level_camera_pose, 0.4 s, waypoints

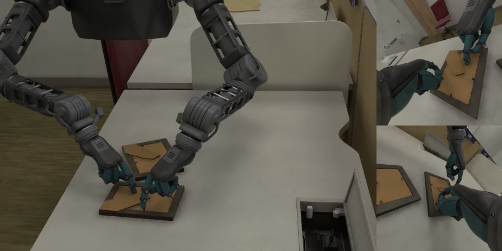R -235 797 1244, 4 100 -3, 74 -5 -68, 0, tips 33 78 94, 29 109 122, 5 40 64, -10 38 58. L -90 778 1150, 0 100 0, 79 0 61, 0, tips 33 -78 94, 29 -110 121, 5 -40 64, -10 -38 59. Base. Camera 813, -2 45 89, 100 5 0
R441699561504600497574495432000t500500500i500500500m500500500r500500500 L478695537500600500579500561000t500500500i500500500m500500500r500500500 B500500500

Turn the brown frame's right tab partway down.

R440702562500600500574500432000i499489503 L478698540500600500579500561000
